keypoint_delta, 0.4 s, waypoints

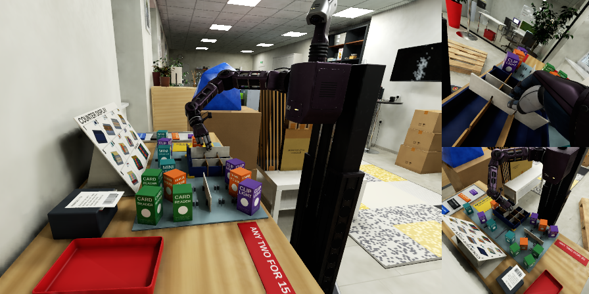R -45 295 907, 29 95 -6, 24 -14 -96, 0, tips 12 33 104, 19 45 105, 6 44 105, -8 35 47, -18 35 43. Base. Camera 386, 1 30 95, 100 -4 0

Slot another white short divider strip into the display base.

R500503500t500510496i499496498m499495498r500500500l500500500 B500500500
